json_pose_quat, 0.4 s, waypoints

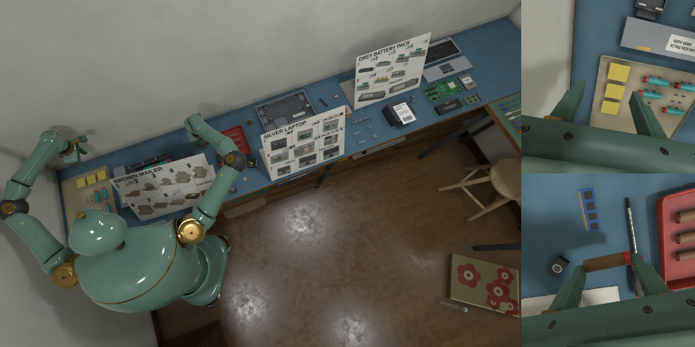R 544 -370 87, 0 0 -100, 1 -100 0, 64. L 618 190 171, 0 0 -100, -100 1 0, 61. Base. Camera -100 -482 1354, 29 -8 -95, -33 -94 -2
{"right": {"position": [0.544, -0.370, 0.087], "rotation": [0.002, -1.000, -0.003, 0.000], "gripper": 0.064}, "left": {"position": [0.618, 0.190, 0.171], "rotation": [0.002, -0.705, 0.709, 0.000], "gripper": 0.061}, "base": [0.000, 0.000, 0.000]}

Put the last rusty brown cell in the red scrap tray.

{"right": {"position": [0.480, -0.503, 0.078], "rotation": [0.001, -1.000, -0.008, -0.001], "gripper": 0.057}, "left": {"position": [0.618, 0.190, 0.170]}}
